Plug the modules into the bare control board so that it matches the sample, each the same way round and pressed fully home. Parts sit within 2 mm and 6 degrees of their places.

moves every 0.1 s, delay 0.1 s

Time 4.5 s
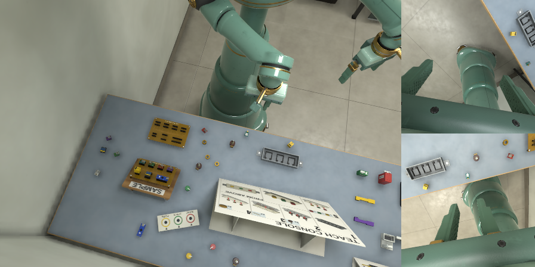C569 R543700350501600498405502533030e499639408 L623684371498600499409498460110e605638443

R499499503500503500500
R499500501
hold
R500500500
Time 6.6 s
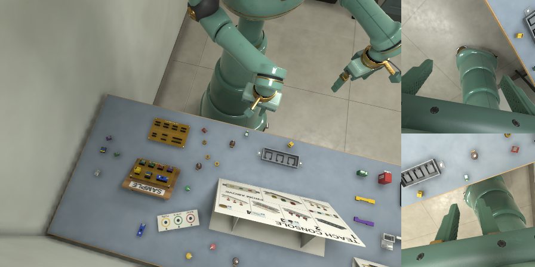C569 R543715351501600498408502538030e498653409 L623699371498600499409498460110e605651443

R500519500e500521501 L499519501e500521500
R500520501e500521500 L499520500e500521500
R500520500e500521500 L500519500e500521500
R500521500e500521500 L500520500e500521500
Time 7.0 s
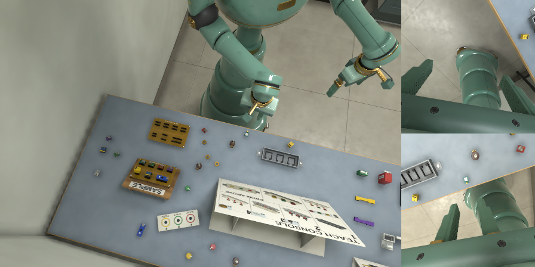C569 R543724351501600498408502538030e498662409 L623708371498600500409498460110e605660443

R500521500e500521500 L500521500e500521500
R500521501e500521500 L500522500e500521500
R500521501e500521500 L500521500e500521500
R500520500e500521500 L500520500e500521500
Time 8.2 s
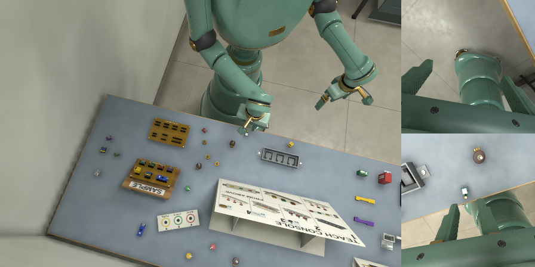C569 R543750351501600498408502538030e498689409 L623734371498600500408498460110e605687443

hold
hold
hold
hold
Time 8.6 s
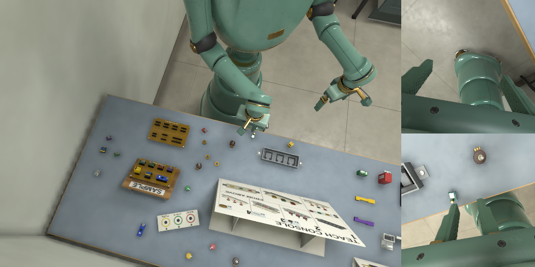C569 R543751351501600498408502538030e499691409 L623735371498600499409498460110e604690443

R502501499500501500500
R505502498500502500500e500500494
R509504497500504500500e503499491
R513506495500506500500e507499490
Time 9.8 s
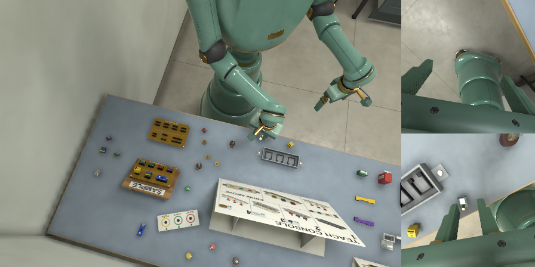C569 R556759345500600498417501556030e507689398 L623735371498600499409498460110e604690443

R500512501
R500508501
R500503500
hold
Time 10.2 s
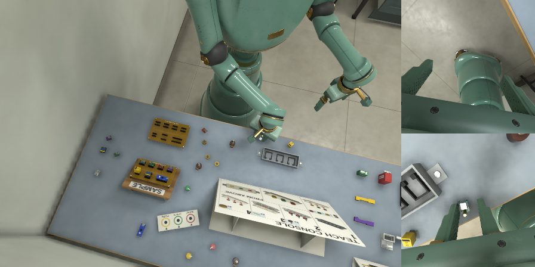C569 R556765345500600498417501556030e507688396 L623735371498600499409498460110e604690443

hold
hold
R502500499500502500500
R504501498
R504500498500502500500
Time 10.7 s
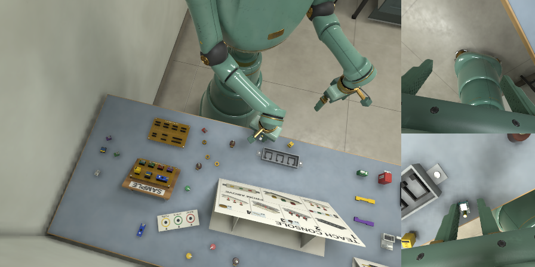C569 R557765345500600498418501557030e508688395 L623735371498600499409498460110e604690443

hold
R500500500
hold
R500500500500499500470
hold
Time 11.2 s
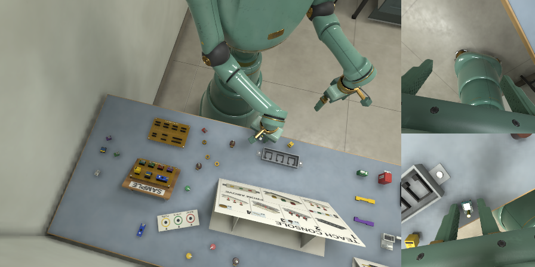C569 R558765345500600498419501559030e509688395 L623735371498600499409498460110e604690443

hold
hold
hold
hold
R499499500500500500515
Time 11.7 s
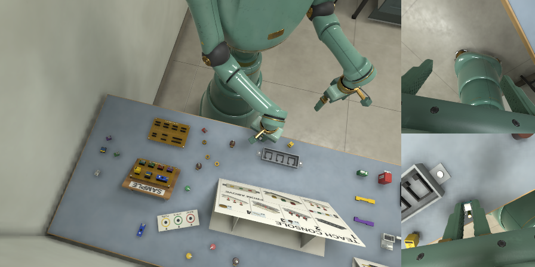C569 R558765345500600498419501558015e509688395 L623735371498600499409498460110e604690443

R499499500500500500506
R500500501
hold
hold
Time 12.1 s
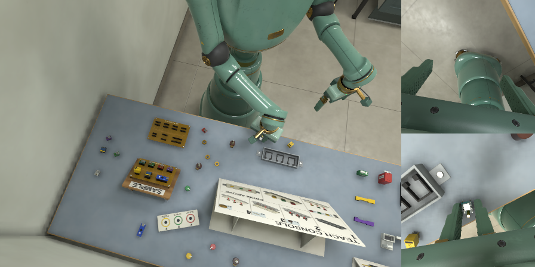C569 R558765345500600498419501558021e509688395 L623735371498600499409498460110e604690443

hold
R500499500500501500500
R501499499500502500500
hold
R500500500
hold
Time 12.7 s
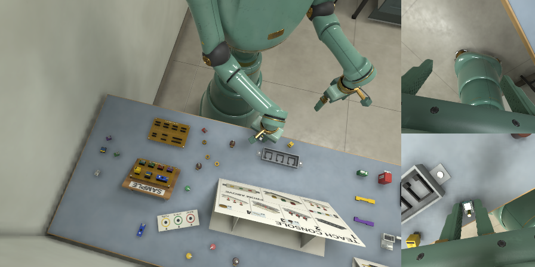C569 R558765344500600498420501559021e509688395 L623735371498600499409498460110e604690443

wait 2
R500500500500500500497
hold
R500499500500500500497
hold
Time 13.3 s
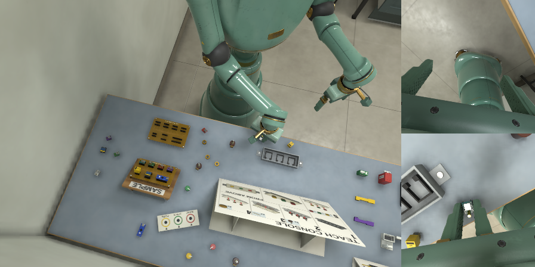C569 R558765344500600498420501559018e509688395 L623735371498600499409498460110e604690443

R500500501500500500497
hold
hold
hold
R500493500500500500492
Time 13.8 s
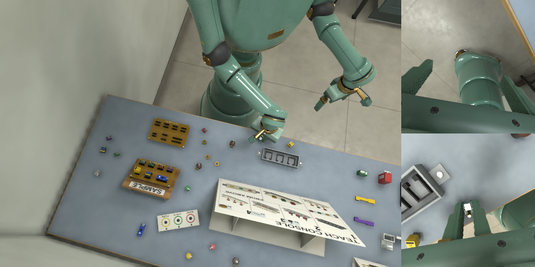C569 R558765345500600498420501559015e509688395 L623735371498600499409498460110e604690443

R499487500500499500492
R495481500500496500493
R490477501500493500500
R483476501500489500500e484504508
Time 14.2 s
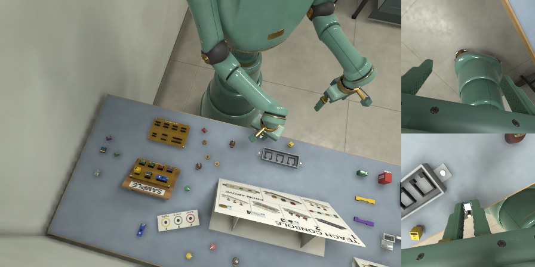C569 R557759344500600498417502556015e508688397 L623735371498600499409498460110e604690443

R477478502500485500500e479505507
R472484502500483500500e475504506
R469490503500483501500e473503506
R466494505501483501500
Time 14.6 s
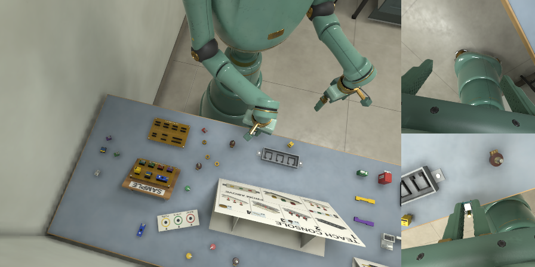C569 R547750345501600497407502537015e500690401 L623735371498600499409498460110e605690443

R465498507501482500500
R464500506500482500500
R465500505500482500500
R465500505500482500500
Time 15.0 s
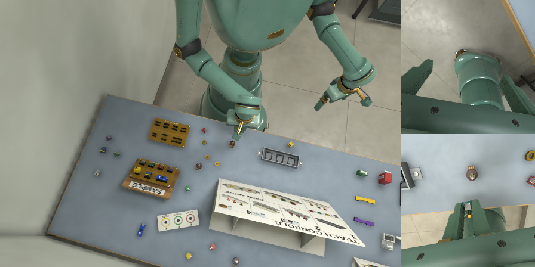C569 R532749348502600497401502511015e486691403 L623735371498600499409498460110e605689443

R466500506500483500500
R465500506500483501500
R464501506501482501500
R465501506501482500500
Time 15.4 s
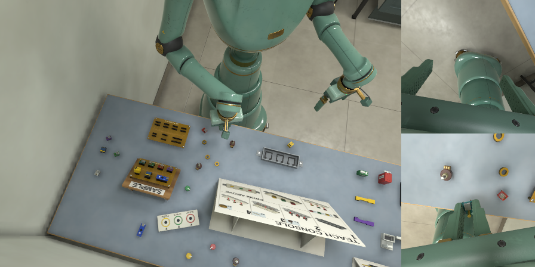C569 R518749350502600498401502485015e470688405 L623735371498600499409498460110e605689443

R467500506500482500500
R467500506500482500500
R466500506500483500500
R465501506500483500500
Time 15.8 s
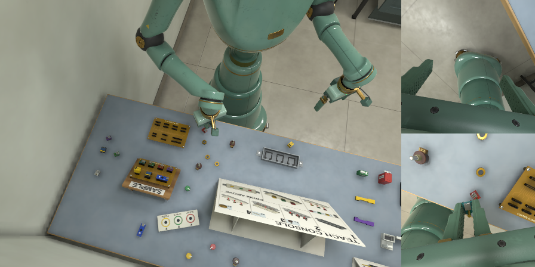C569 R504750353502600499409502459015e455682405 L623735371498600499409498460110e605689443

R465502506500482500500
R465502505500482500500
R465501504500483500500
R464500504500483500500
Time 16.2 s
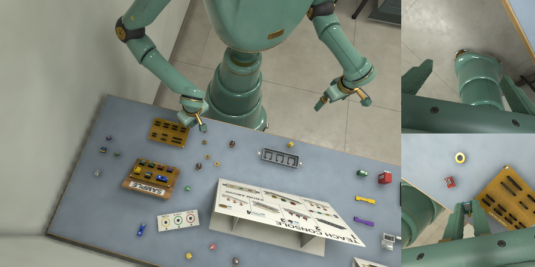C569 R489751356503600499423502437015e441672405 L623735371498600499409498460110e605689443

R464500505500482500500
R465500506500482500500
R466501507500482500500
R465504507500482500500
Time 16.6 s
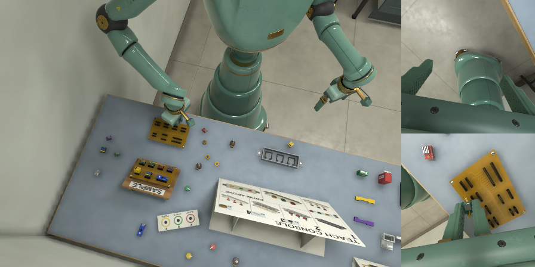C569 R474751358503600500442502419015e430661405 L623735371498600499409498460110e605689443

R464509507500483500500
R465513507500484501500
R469514507500485501500
R477512505500489500500
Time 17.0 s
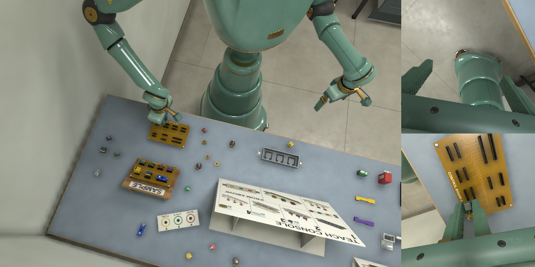C569 R460755362502600501464502407015e424651404 L623735371498600499409498460110e605689443

R485509502500493500500e500500502
R493505501
hold
R500500500
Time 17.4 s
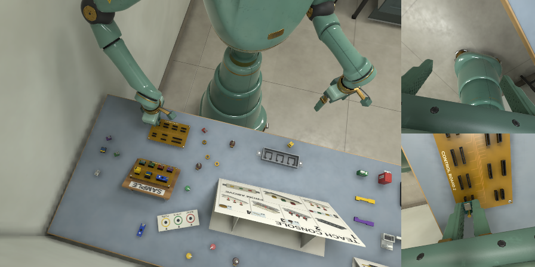C569 R454758363502600501472502404015e423650404 L623735371498600499409498460110e605689443

R500499500500499500500
hold
hold
R500501499
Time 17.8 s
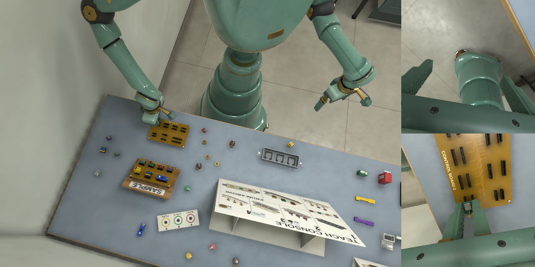C569 R454758363502600501473502404015e423650404 L623735371498600499409498460110e605689443

R500502498499500500500
R501503498
R500502499499501500500
R500501499
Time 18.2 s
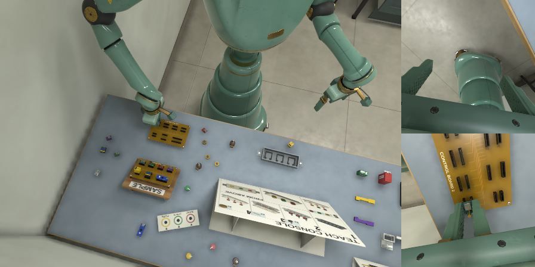C569 R454759362502600500473501404015e423651404 L623735371498600499409498460110e605689443

R500500500499500500500
hold
hold
hold
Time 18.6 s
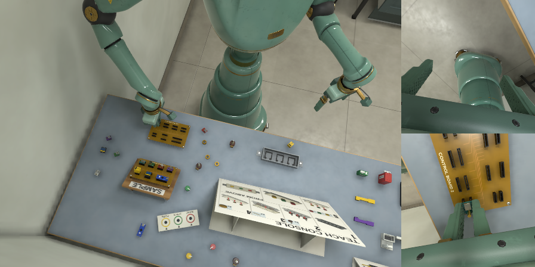C569 R454760362502600499473500404015e424651405 L623735371498600499409498460110e605689443

R499500500
hold
R499500500
R499501499
hold
R500502499500500500500
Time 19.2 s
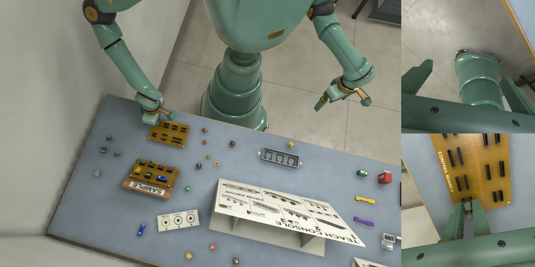C569 R454760362502600499473500404015e424651404 L623735371498600499409498460110e605689443

R500502499
R500500500
R500500499
hold
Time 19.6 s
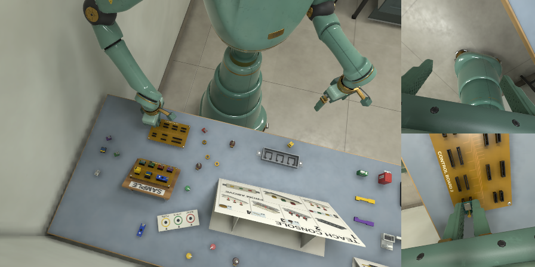C569 R454760362502600500473500404015e424652404 L623735371498600499409498460110e605689443

hold
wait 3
R500501498
R500503498
R500504499
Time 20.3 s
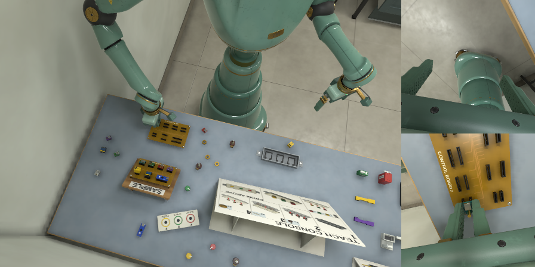C569 R454760362502600500473501404015e424652404 L623735371498600499409498460110e605689443

R500504499
R500504499
R500505499
hold
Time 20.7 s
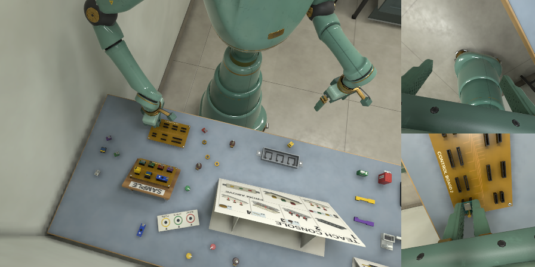C569 R454761362502600500473501404015e424652404 L623735371498600499409498460110e605689443

R500504499
R500504498
R500505498
hold
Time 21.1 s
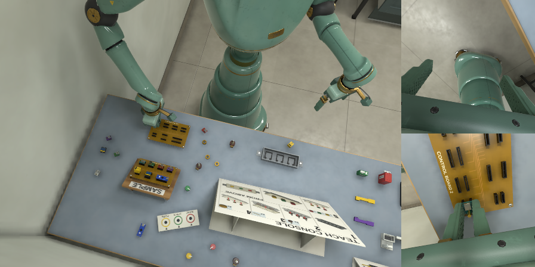C569 R454761362502600500473501404015e424653404 L623735371498600499409498460110e605689443

hold
hold
R500506499
hold
hold
R499505499
hold
R499503499
R499502499
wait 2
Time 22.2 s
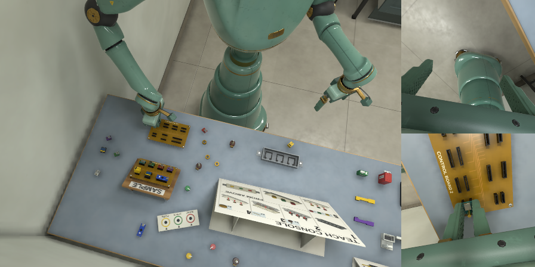C569 R454761362503600500473501404015e424653404 L623735371498600499409498460110e605689443

R499501499
R499500500
hold
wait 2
R499499499
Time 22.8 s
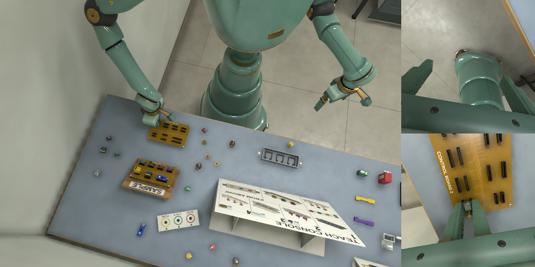C569 R454761362503600500473500404015e424653404 L623735371498600499409498460110e605689443

R500498499
hold
hold
R500500500500500500500
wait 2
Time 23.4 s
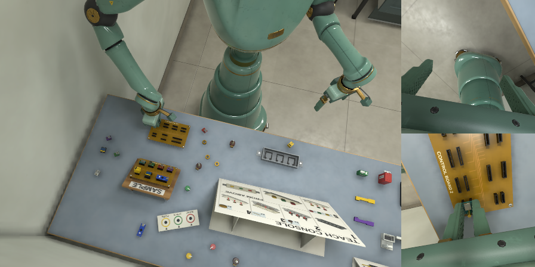C569 R454761362503600500473501404015e424653404 L623735371498600499409498460110e605689443

hold
R500500500500500500514
R500500500500500500513
hold
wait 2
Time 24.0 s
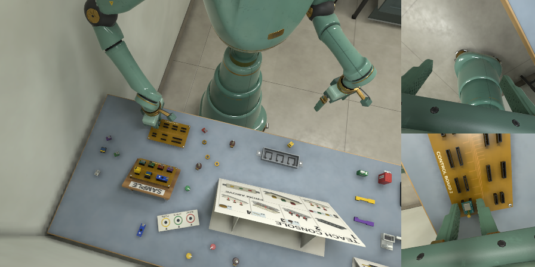C569 R454761362503600500473501404028e424653404 L623735371498600499409498460110e605689443

hold
R500495500
R501489500
R502482499500501500500
R505478498500502500500
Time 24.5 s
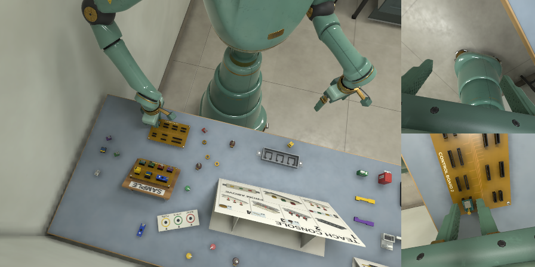C569 R454758362503600500473501404028e423651404 L623735371498600499409498460110e605689443

R514480498500505500500
R522486498500508500500
R528493497501509500500
R532499498501510500500
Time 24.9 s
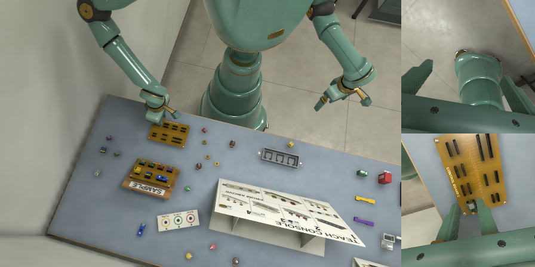C569 R461751361503600499464500407028e422647403 L623735371498600499409498460110e605689443

R535501497500510500500
R535501497500510500500
R534501496500510500500e520528503
R534501495500510500500
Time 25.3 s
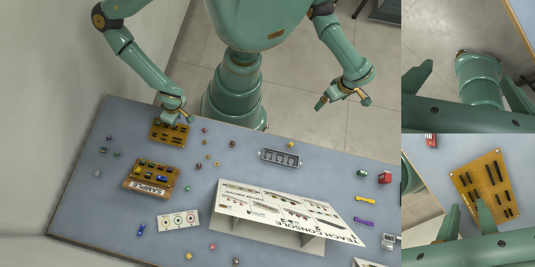C569 R475751359502600500451501413028e428658403 L623735371498600499409498460110e605689443

R534502495500510500500
R534503496500510500500
R534505497500510500500
R533506497500510499500
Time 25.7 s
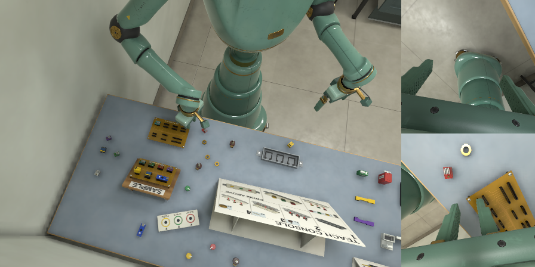C569 R490753357502600499438501421028e437669404 L623735371498600499409498460110e605689443

R530508497500509499500
R526510498500507500500
R518510498500505500500
R511508499500503500500
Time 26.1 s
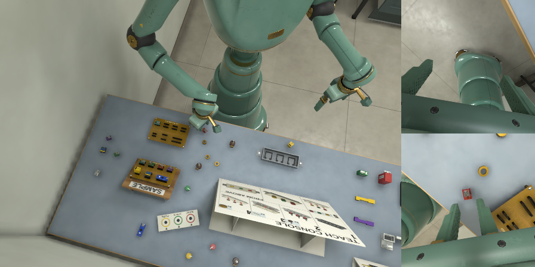C569 R502757355502600500429501429028e448678403 L623735371498600499409498460110e605689443

R504504500
R501501500
R500500500
hold
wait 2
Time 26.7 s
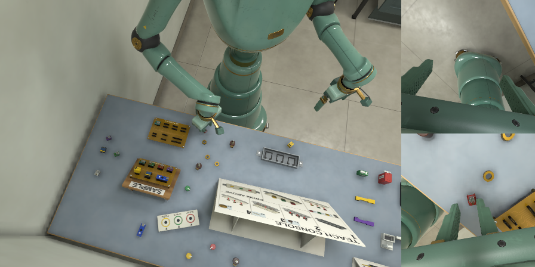C569 R504758355502600500428501431028e452680403 L623735371498600499409498460110e605689443

hold
R499500500
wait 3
R499501499500501500500
R498503498
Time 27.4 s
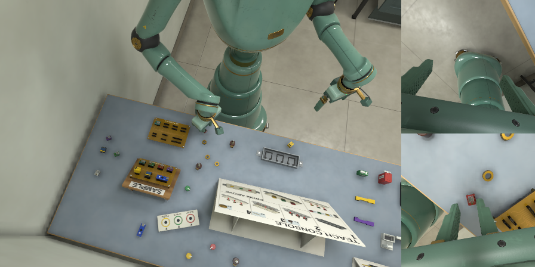C569 R503758355502600500428501431028e451680403 L623735371498600499409498460110e605689443

R497507499500501500500
R496510500500501500500
R497511500
R499510499
